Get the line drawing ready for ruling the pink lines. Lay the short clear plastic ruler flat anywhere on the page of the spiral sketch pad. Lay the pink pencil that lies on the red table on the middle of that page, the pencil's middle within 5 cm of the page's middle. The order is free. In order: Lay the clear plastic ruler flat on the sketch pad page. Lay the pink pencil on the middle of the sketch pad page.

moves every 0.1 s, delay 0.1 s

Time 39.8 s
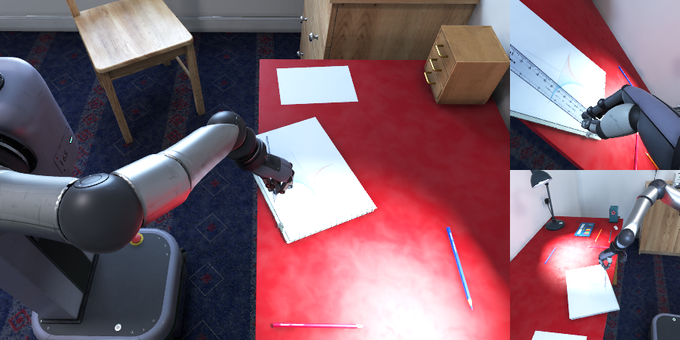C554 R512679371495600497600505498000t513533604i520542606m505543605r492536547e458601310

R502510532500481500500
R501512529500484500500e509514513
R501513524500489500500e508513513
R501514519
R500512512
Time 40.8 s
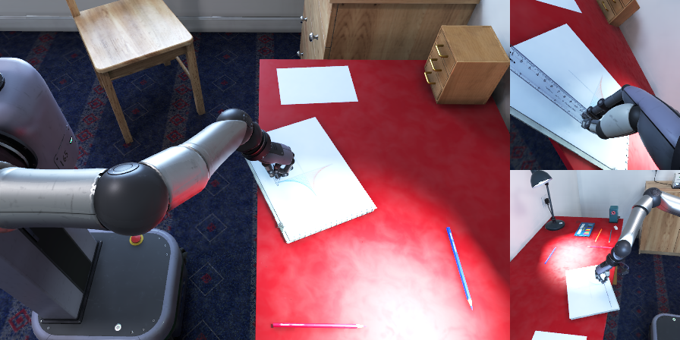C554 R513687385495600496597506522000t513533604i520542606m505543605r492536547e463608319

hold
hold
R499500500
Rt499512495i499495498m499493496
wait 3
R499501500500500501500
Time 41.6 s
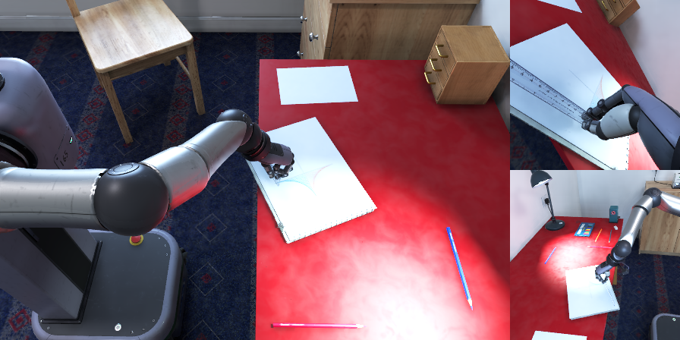C554 R513687385495600496597506522000t512532604i520540605m505543605r492536547e463608319

R499502501500501501500
R500503501500501502500
R500503502499502502500t501514495i499498499m500494497
R500503502
R499503502
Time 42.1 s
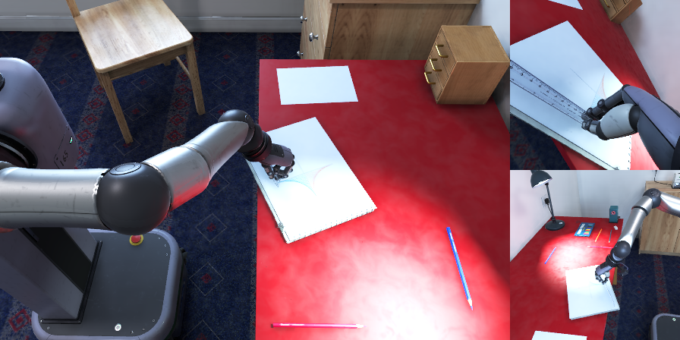C554 R513688385493600496598508520000t512532604i520540605m505543605r492536547e463609320

hold
R499502501
hold
R499502500
hold
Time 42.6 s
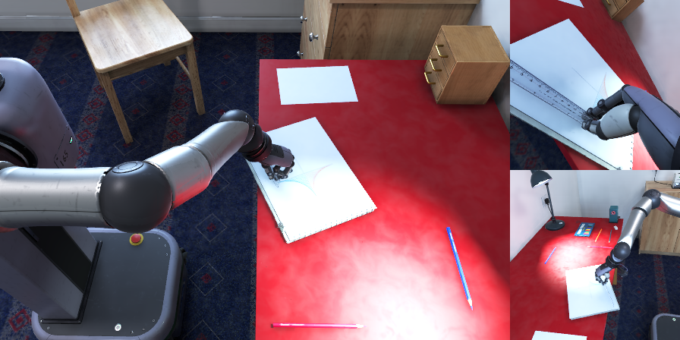C554 R513689385492600496598508520000t512532604i520541605m505543605r492536547e464609321

R499502501
R499499500t502515494i499497499m499493496
hold
hold
Ri499496498
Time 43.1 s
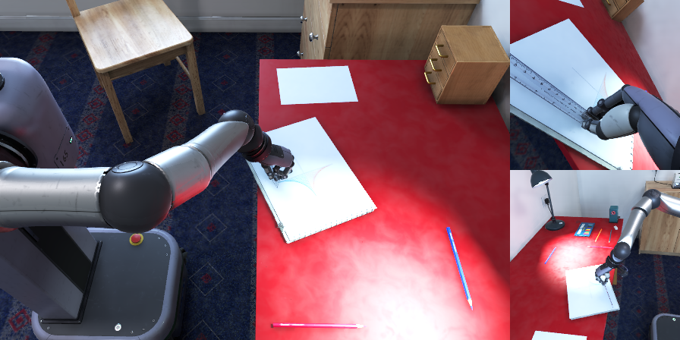C554 R513689385492600496598508520000t512533604i520541605m505543605r492536547e464609321

hold
hold
R500500501t501508497i499498499m500496498
R501500501t500501500i500501500m500499500
R501500502t500499500i500502501m500502500
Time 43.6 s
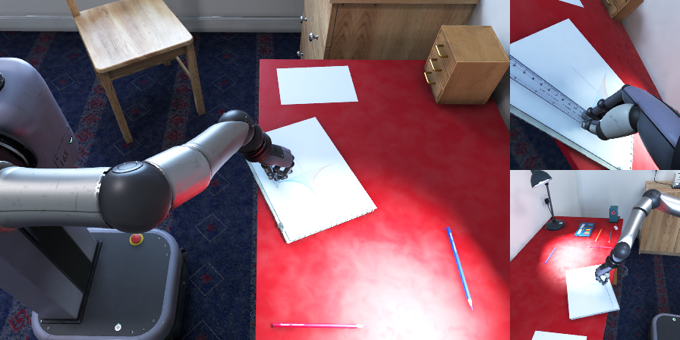C554 R513689385492600496598508520000t512532604i520541605m505543605r492536547e464609321

R502500502t500498500i500504501m500503500
R503500502t500497500i501507502m500504500
R503500502t500492500i500512500m500508500r500499502
R503500502t501484500i501518500m500516500r500499504
R502500502t501482500i500521499m500519500r500499504
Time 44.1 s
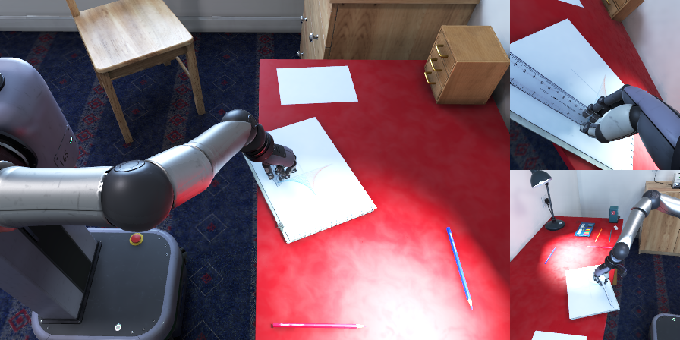C554 R514689385492600496598508520011t512526605i520549606m505550605r492535548e464610322

R502500502t500488500r500499505
Rm501508500r500499504
R501499501r500500504
R501498501r500500502
hold
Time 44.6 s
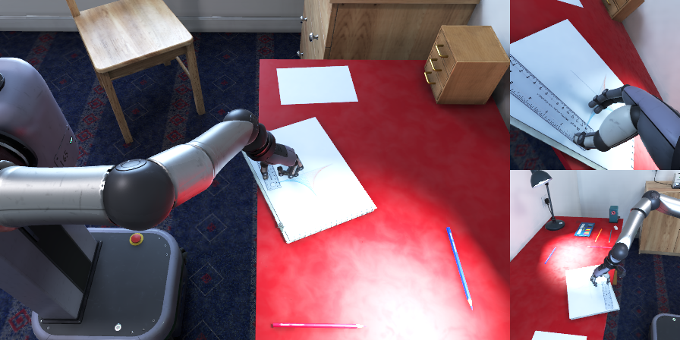C554 R515689386492600496598508520044t512511605i520567606m505568605r492534555e464610322

R501498501
hold
hold
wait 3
R499493500501501499500
R499487499501502499500
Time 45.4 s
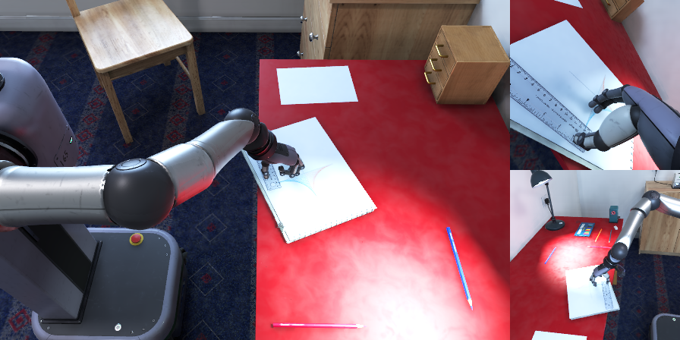C554 R515689386492600496598508520044t512511605i520568606m506568605r492534555e464610323

R500482496502506497500
R501481494502509496500
R502482493503510495500
R502484492503510495500
R501489494502507496500
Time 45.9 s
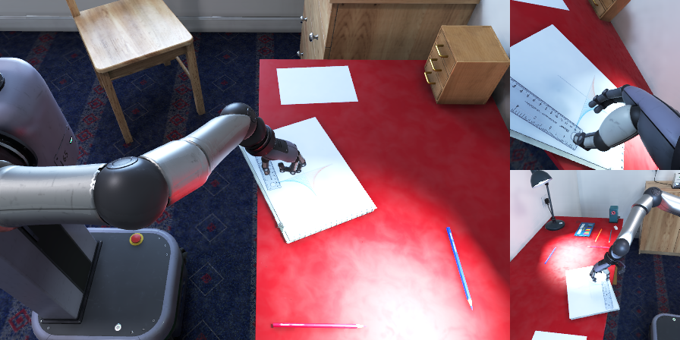C554 R516683385496600499599504512044t512511605i520568606m506568605r492534555e463607321

hold
hold
hold
hold
Ri499501500m500499500
Rt500495501i498507501m499492498
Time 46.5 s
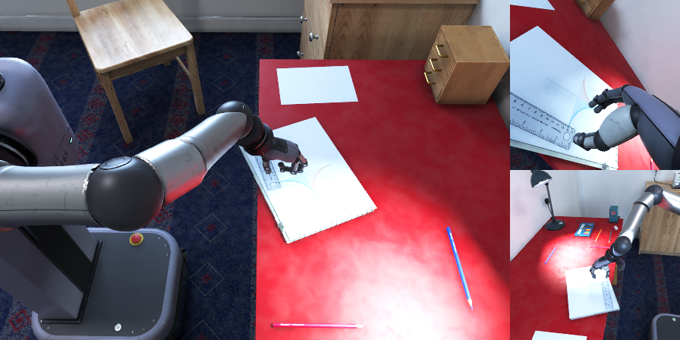C554 R516681383500600501600500506044t512511605i520568606m506568605r492534555e462605319

Rt500487500i496514500m499476483
Rt500482499i495517498m499471466
Rt501484498i495514497m500481467
Ri498508498m501493476
Ri498504499m501498491
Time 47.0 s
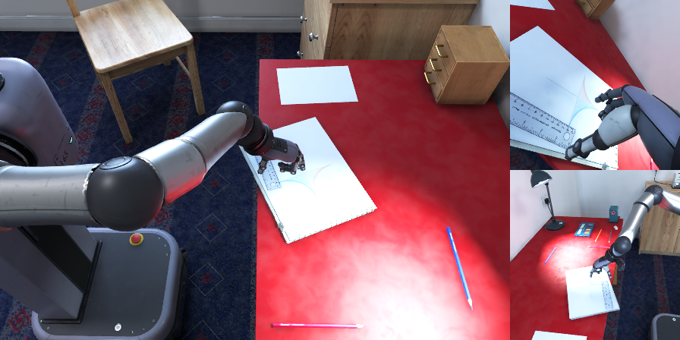C554 R516681383500600501600500506058t513492604i514587604m505538571r492534555e462605319

Ri499501500m500499495
Rm500500497
R500499499500501500500t500507501i500490499
R500498496500503500500t500510498i500488497m500500499
R501497492500506500500t500512494i500487491
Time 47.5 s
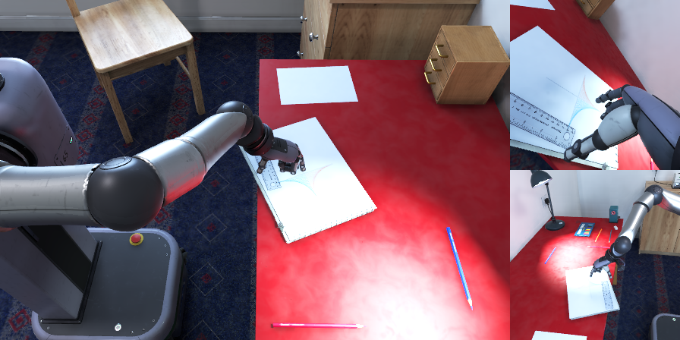C554 R516681383499600501600500505053t513494604i513582604m505537562r492534555e462605319

R501497487500508500500t500512488i500488488
R502497481500512500500t500511488i500490491
R504496476499515500500t500511492i500490495
R505496471499518500500t501510497i501491499
R507496468499520500500t501511499i501490500
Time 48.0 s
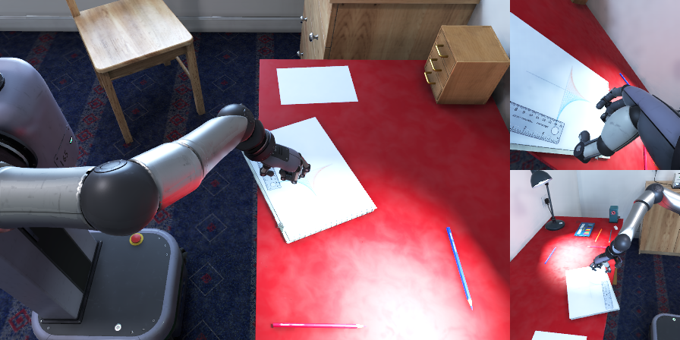C554 R517680376500600501600501491025t513513591i513564591m505537562r492534555e461604317

R507497465500522500500t501509500i501495500
R506497463500523500500t500503500i500499500
R505497463500523500500t499497499i500498499m500500499r500500499
R505497463500523500500t500497500i500498500m501500500r499500500e497502489
R506497462499523500500t500502500m500500501
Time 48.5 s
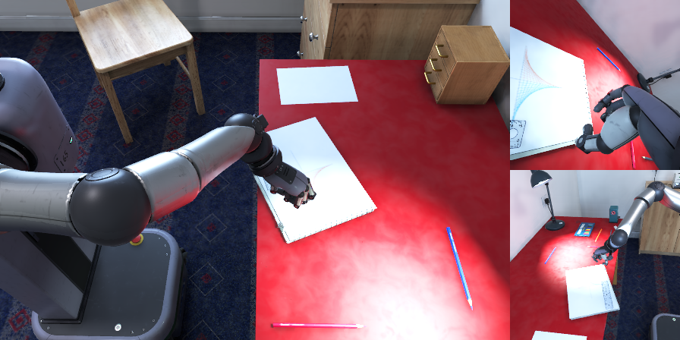C554 R520678361500600501592501460014t514519590i514557591m505537562r492534555e460603314

R506498462499523500500m500500501r500500501
R506498461499523500500t500502500i500499500
R507498462499523500500t500503498i501495498m500500498r500500499
R507499463500523500500t500502500i500499500m500500499r501500500
R507500463500523500500t500502499i500498499r500500499
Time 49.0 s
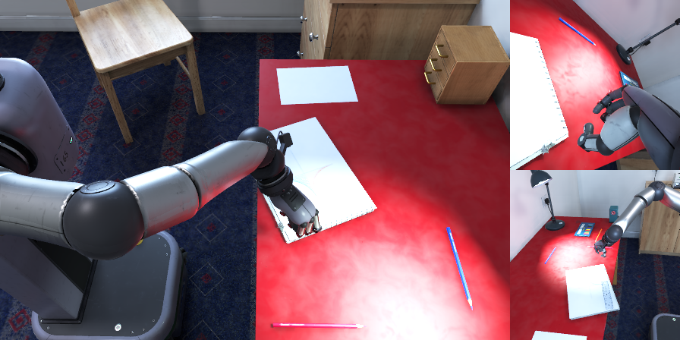C554 R523678346500600500574501433009t514523590i515553591m505537562r491534555e459604310

R506501463500523500500t500500501i499502501m500500501r500500501
R506501463499523500500
R506502463499523500500i500502501
R505503463499523500500i500501500
R505504463500523500500
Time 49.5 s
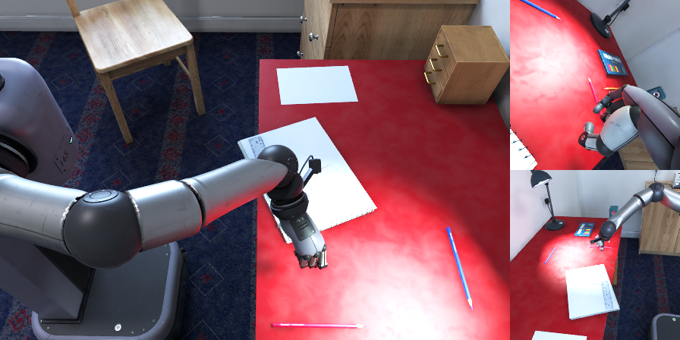C554 R526679330499600501549501413009t514524591i515555592m505537562r492534556e459606308

R505505463500523499500
R505506464499523499500
R505508464499523500500
R505510466499522500500
R504512469500521500500
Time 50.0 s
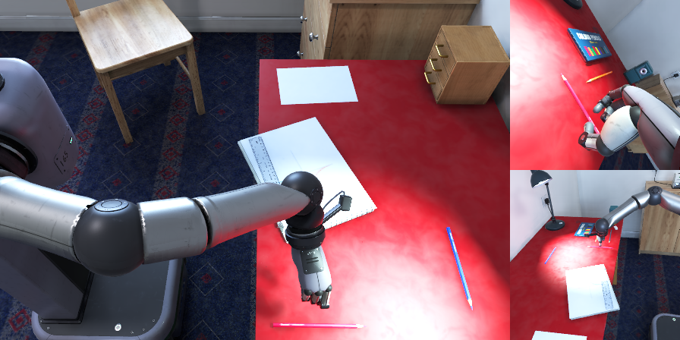C554 R528682315500600500518500402010t514524591i515555592m505537562r492534556e460610307

R502513474500517500500
R501514479500511500500
R500513486499506500500
R500511491
R499507496
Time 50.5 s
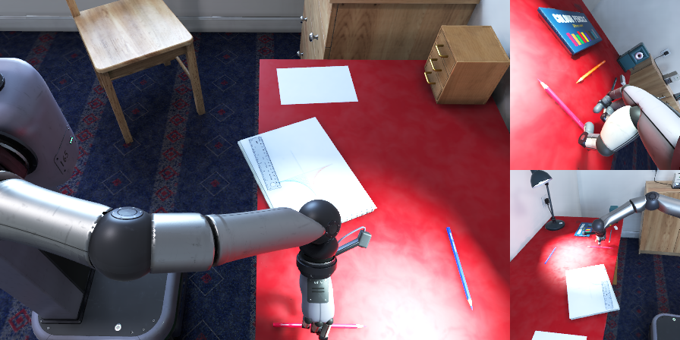C554 R529687305499600500499500400010t514524591i515555592m505537562r492534556e462616308

hold
R499501500
hold
hold
hold
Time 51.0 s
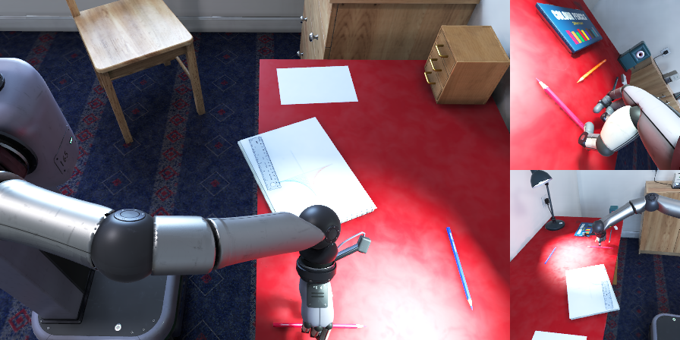C554 R529689304500600500498500400010t514524591i515555592m505537562r492534556e462618308

hold
hold
R499498502
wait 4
R500503501
R500508500
R501513500501499499500
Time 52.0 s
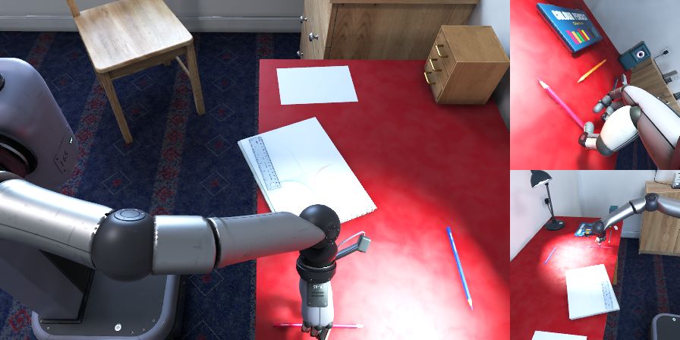C554 R529689305500600500498500400010t514524591i515555592m505537562r492534556e462618308

R501515501
R501515501
R500513501
R500509500
hold
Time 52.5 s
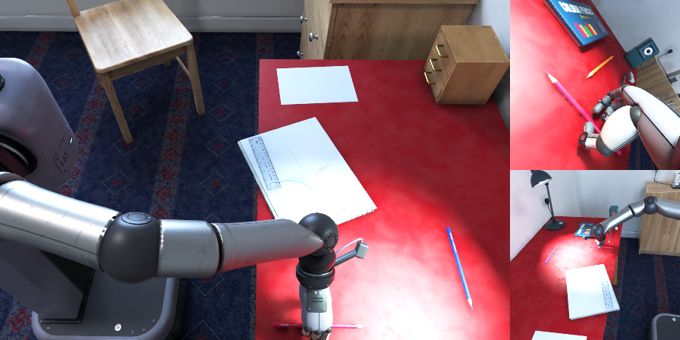C554 R530696305500600501499501400010t514524591i515555592m505537562r492534556e463621309

hold
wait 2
R499500501
R499501500
hold
R499501500
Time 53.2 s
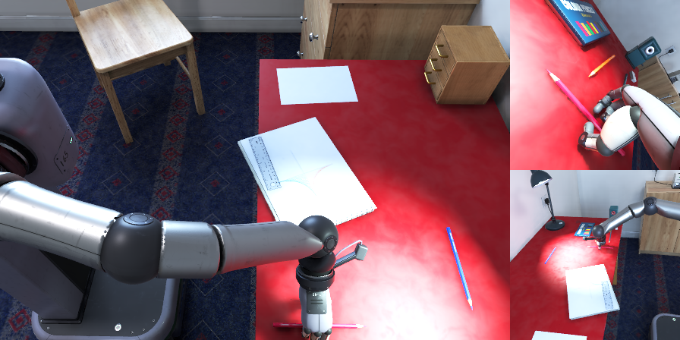C554 R530697304500600501499501400010t514524591i515555592m505537562r492534556e463622309

hold
R499501500
hold
R499501501
hold
hold
Rt501500500
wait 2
Rt500505500i500496501
hold
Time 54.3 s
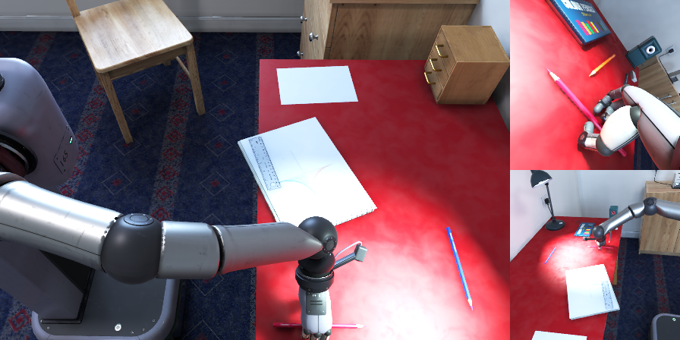C554 R530697304501600501499501400009t515524590i515555591m505537562r492534556e463623309

Ri500496501
Ri500496501
Ri500496501
R499500501t500497500i501496500
Rt500496500i501496500
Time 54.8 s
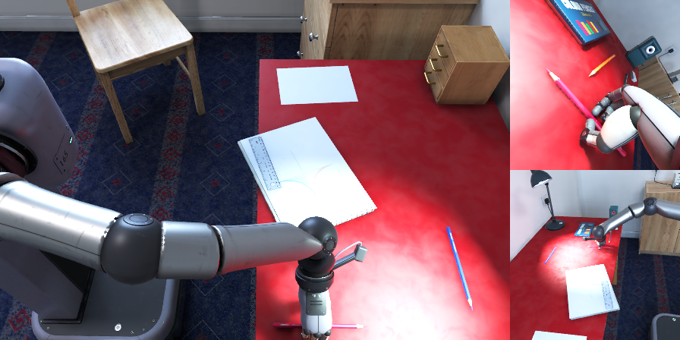C554 R530697304501600501499501400001t515529590i515549591m505537562r492534556e463623309

Ri500496500
Ri500496500
Rt500502500i499500500r500500499
Rt500506499i500498499m500500498r500500497
R500500501m500500497
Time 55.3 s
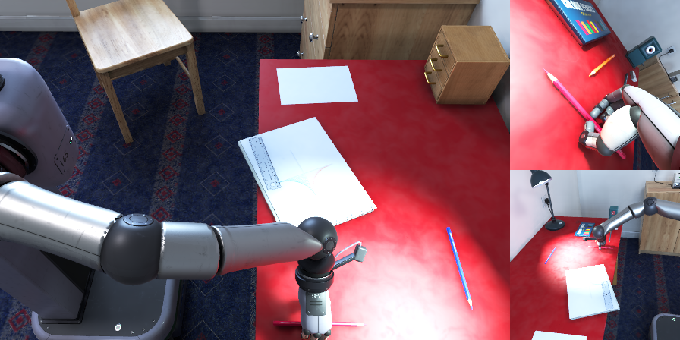C554 R530697304501600501499501400002t514525590i516544591m505537562r492534556e463622309

hold
Rt501504499i501497499m500500497r500500498
Rr500500498
Rm500500497r500500498
hold
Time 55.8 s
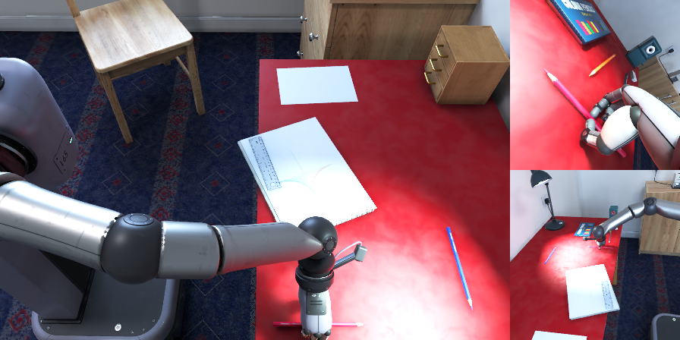C554 R530697304501600501499501400000t515528590i517544591m505537557r492534551e463623309

Ri500496498m500500497r500500498
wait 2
R499499501m500501499r500501499
R499497501
R499493501
R499490501
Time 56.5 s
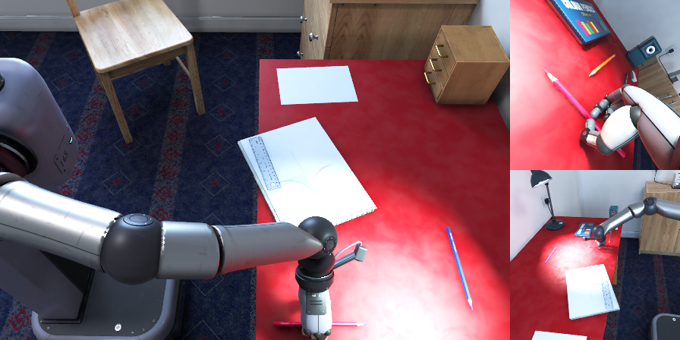C554 R530697304501600501499501400000t515528590i516544591m506538554r492535549e463622309

R499487500
R500486500
R500486500
R500487501
R499491501
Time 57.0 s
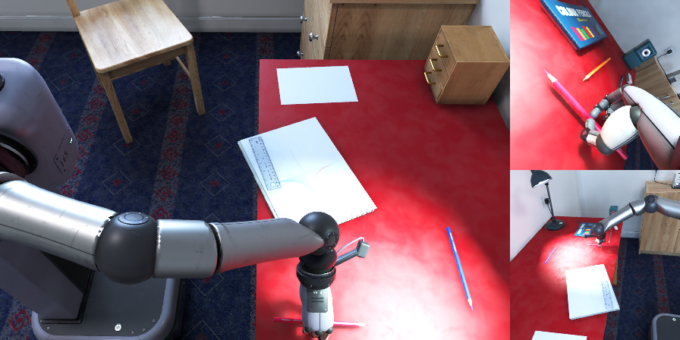C554 R530693304501600501499501400000t515529590i516544591m506538554r492535549e462620308

R499494501
hold
hold
hold
R499497505500498500500
R499495509500496500500
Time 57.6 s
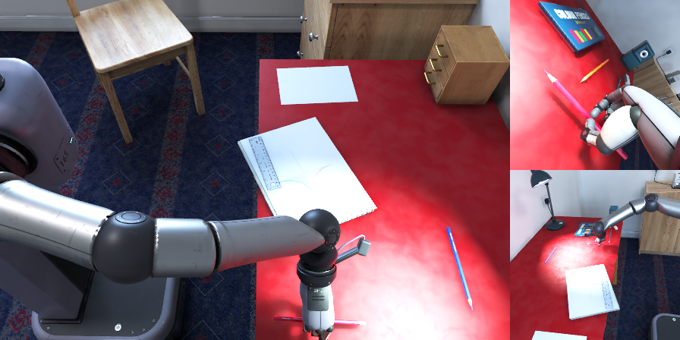C554 R530691304500600501499501400000t515529590i516544591m506538554r492535549e462619308

R499493516500492500500
R500493522500490500500
R500493530500486500500
R501493537500483500500
R501493542500481500500
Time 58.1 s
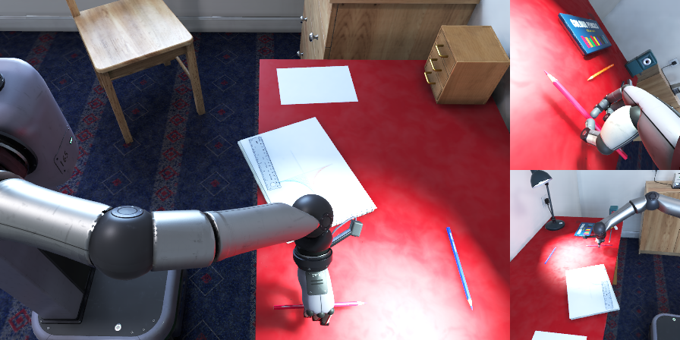C554 R530689312500600501512501401000t515529590i516544591m506538554r492535549e462616309

R501494544500479500500
R500495546500479500500
R500496547500478499500
R499497548500478500500
R499497549500478499500
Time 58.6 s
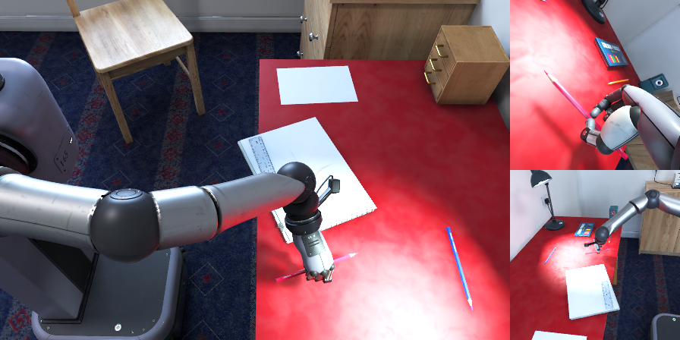C554 R531687330500600501541501409000t515529590i516544591m506538554r492535549e462612313

R498498549500479500500
R498499548500479500500
R498500547500479500500
R499500546500478500500
R499500546500478500500
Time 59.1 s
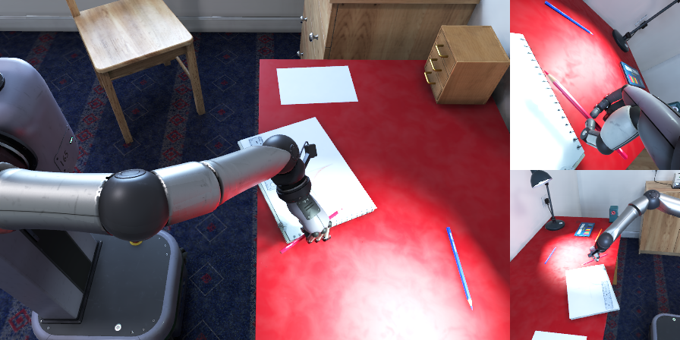C554 R530687349500600501566501425000t515529590i516544591m506538554r492535549e464611319

R499501546500478500500
R499502546500478500500
R498502546500478499500
R498502546500479499500
R498502546501479500500
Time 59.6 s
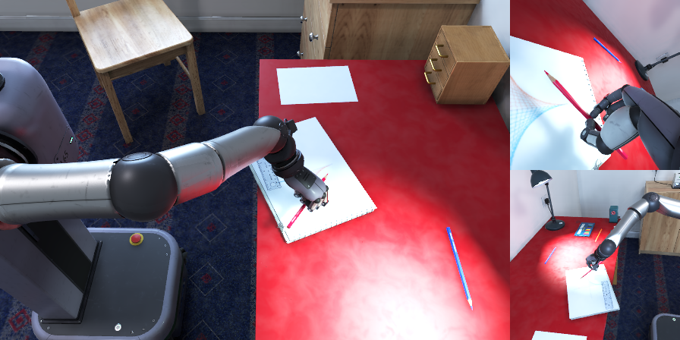C554 R530688367500600500586500449000t515529590i516544591m506538554r492535549e465611326

R499504545501479500500
R499506542500480500500
R499507537500482500500
R500507531500485500500
R500507523500488500500
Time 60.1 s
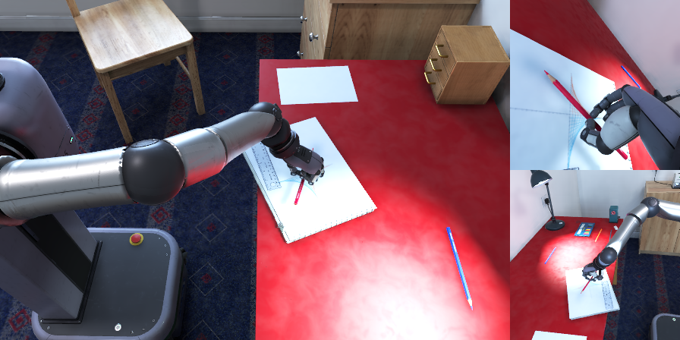C554 R530690384499600500597501475000t515529590i516544591m506538554r492535549e466614334

R499506516500491499500
R500503509
hold
hold
hold
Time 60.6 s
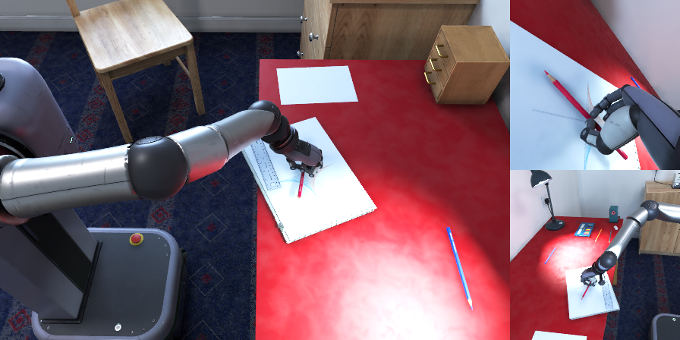C554 R530692390500600500599500485000t515529590i516544591m506538554r492535549e467616337

hold
Rt499503499r500501499
hold
R499500499
hold
hold
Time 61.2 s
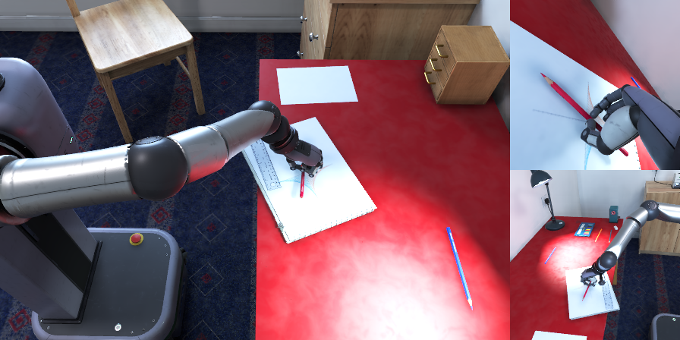C554 R530692390500600500599500485000t514529590i516544591m506538554r492536548e467616337

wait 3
R499501500
R499502500
R499504500
hold
R500503500
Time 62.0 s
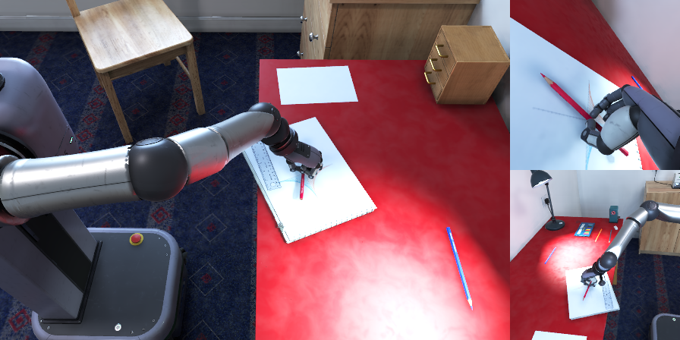C554 R530693389500600500599500485000t514529590i516544591m506538554r492536548e467617337

hold
R499501500
R499501500
hold
hold
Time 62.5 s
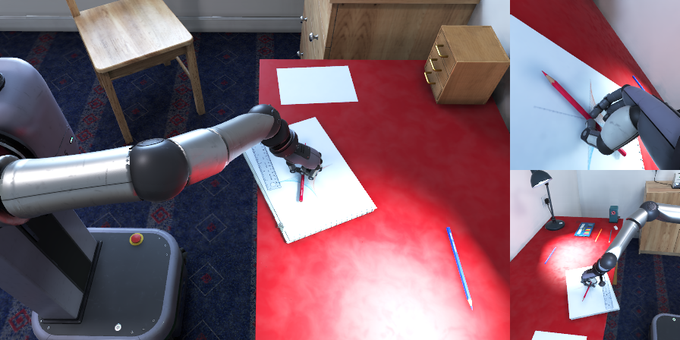C554 R530694389500600500599500485000t514529590i516544591m506538554r492536548e467617337

hold
Rt500502499i501497498
Rt500501500i500499500
Rt500499500i500501500
Rt500498500i499502500
Rt500496500i499504500
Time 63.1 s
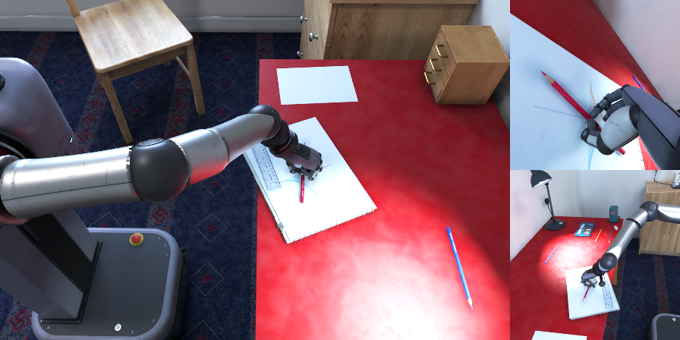C554 R530694389500600500599500485000t514528591i516544592m506538554r492536548e467617337

Rt500495500i499505500
Rt499489501i498514500m500500502r500499503
Rt499485501i498520499m500499506r500499504
Rt499489501i498516500m500499506r500499505
Rt499494499m500499505r500499504
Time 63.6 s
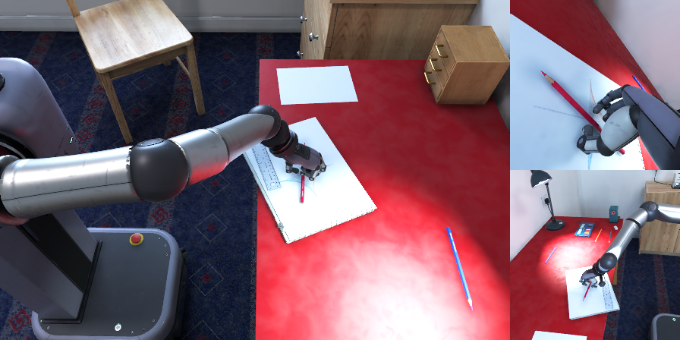C554 R530694389500600500599500485018t513517591i514559592m506537556r492535550e467617337

Rm500500503r500499503
Rt500499499
Rr500500501
Rr500500501
Rm500500501
hold
R499498501
R499493501
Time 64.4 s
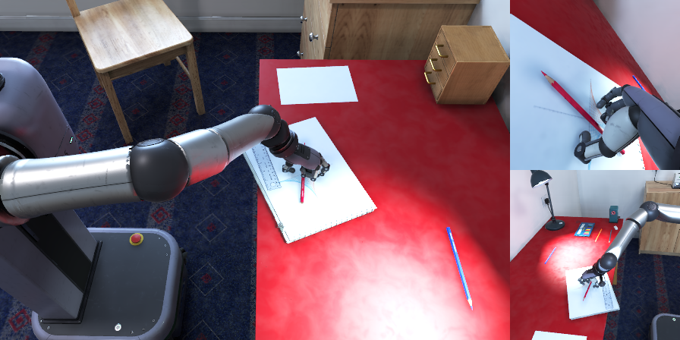C554 R530694389500600500599500485028t513511591i513567592m506537563r492534555e467617337

R499486500500501500500
R497474499500502500500
R495464497500503500500
R492456495500503500500
R489454493500503501500e493474484
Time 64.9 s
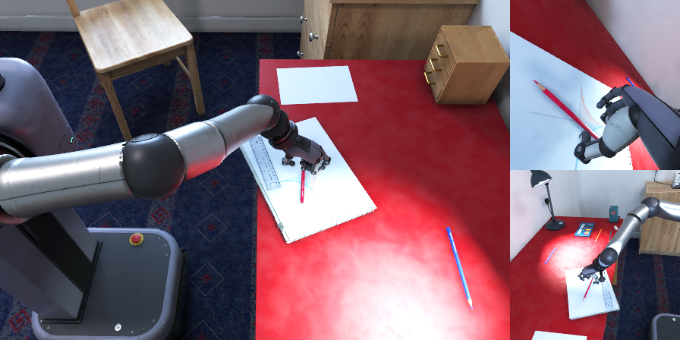C554 R530686389500600500598500483028t513511591i513567592m506537563r492534555e466613336

R484454490500503501500e491473480
R480456486500503500500
R475460482500503500500
R472464479500503500500
R469468477500503501500
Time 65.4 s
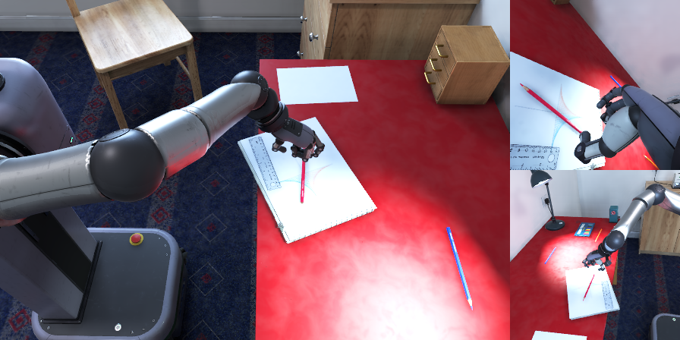C554 R522668383500600501598500479028t513511591i513567592m506537563r492534555e462602328

R468472475500504501500
R466476474
R467481474499503500500
R472486478499503500500
R479490484
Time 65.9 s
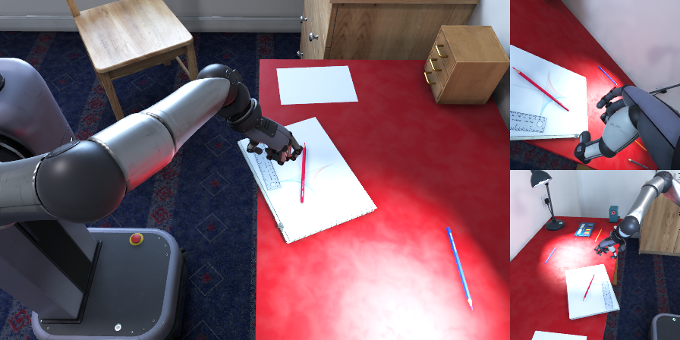C554 R509658373500600501597500474028t513511591i513567592m506537563r492534555e455592315

R487494491
hold
hold
hold
hold
